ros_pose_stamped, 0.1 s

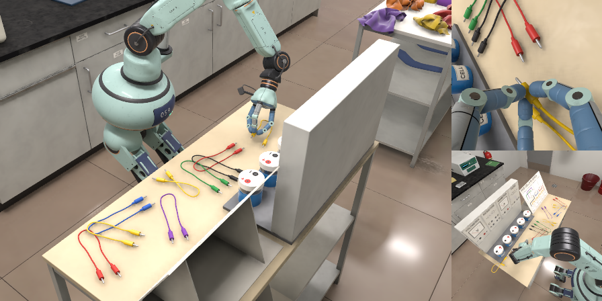R 472 -79 48, 5 -68 -73, -2 73 -68, 8, tips 0 -10 143, 12 5 144, -12 5 145. Base. Camera 1004 -1303 984, -37 70 -61, 88 48 2
pose: {position: {x: 0.4720, y: -0.0786, z: 0.0481}, orientation: {x: -0.020, y: 0.930, z: -0.367, w: 0.019}}
gripper: {position: 0.0082}
thumb: {thumb_x: 0.0000, thumb_y: -0.0101, thumb_z: 0.1432}
index: {index_x: 0.0122, index_y: 0.0050, index_z: 0.1444}
middle: {middle_x: -0.0122, middle_y: 0.0049, middle_z: 0.1445}
base: {forward: 0.0000, left: 0.0000, turn_left: 0.000}

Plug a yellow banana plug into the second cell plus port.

pose: {position: {x: 0.4782, y: -0.0790, z: 0.0612}, orientation: {x: 0.028, y: 0.947, z: -0.319, w: -0.002}}
gripper: {position: 0.0000}
thumb: {thumb_x: 0.0000, thumb_y: -0.0100, thumb_z: 0.1432}
index: {index_x: 0.0063, index_y: 0.0043, index_z: 0.1420}
middle: {middle_x: -0.0062, middle_y: 0.0039, middle_z: 0.1420}
base: {forward: -0.0001, left: 0.0000, turn_left: 0.000}
